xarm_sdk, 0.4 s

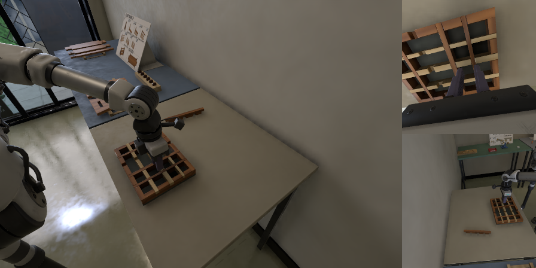R 524 113 67, 0 0 -100, -5 -100 0, 22. Base. Camera 391 -282 542, 46 59 -67, 78 -62 -1
arm.set_servo_cartesian([524.4, 113.3, 67.1, 179.9, 0.1, -2.8])
arm.set_gripper_position(171)
base.move(0.0, 0.0, 0.0)

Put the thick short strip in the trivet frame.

arm.set_servo_cartesian([576.8, 154.3, 77.1, 179.9, 0.1, -4.5])
arm.set_gripper_position(279)
